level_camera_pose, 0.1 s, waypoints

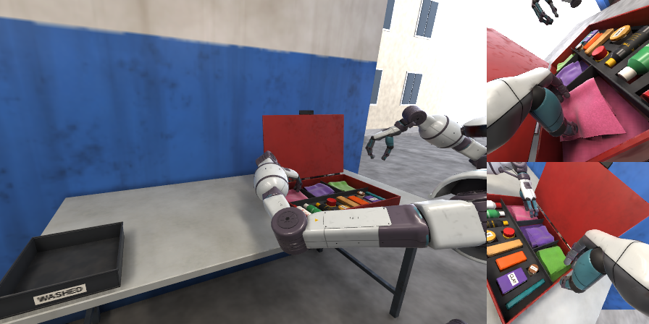R 734 296 1203, 0 100 0, -81 0 58, 31, tips 21 32 154, 30 84 154, 6 84 154. L 268 496 1160, 15 95 25, -90 24 -36, 65, tips 19 -14 153, 30 -99 155, 6 -99 155. Base. Camera 1361, 1 28 96, 100 -2 0
R683574551500600500419500558031t500500500i500500500m500500500 L567624540515595525410524464065t500500500i500500500m500500500 B500500500

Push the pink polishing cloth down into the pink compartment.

Ri500501500 L568624540516595525410524464064t502499500m500499500
